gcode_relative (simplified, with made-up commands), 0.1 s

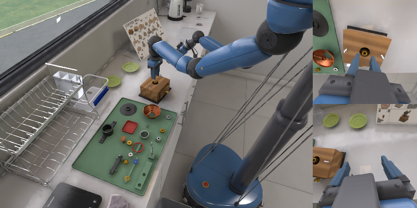R 623 -216 1002, 63 19 -75, 29 -96 0, 94. L 620 21 992, -1 0 -100, 1 -100 0, 32. Base. Camera 91 845 1737, 37 -59 -71, -84 -54 1

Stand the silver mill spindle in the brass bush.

T2 G91 G1 X-2.8 Y9.4 Z1.7 A0.0 B0.0 C-1.0 S32.0
